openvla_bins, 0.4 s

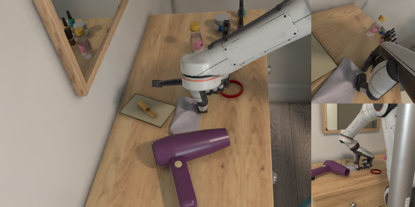R 146 -2 1065, 18 66 73, 16 -75 65, 0, tips 25 53 153, 26 81 155, 9 63 92, -14 60 81, -31 58 74. Camera 1664, -17 -69 -70

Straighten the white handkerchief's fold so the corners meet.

133 117 138 128 128 128 14 128 124 129 127 132 129 128 128 132 128 126 137 128 126 134
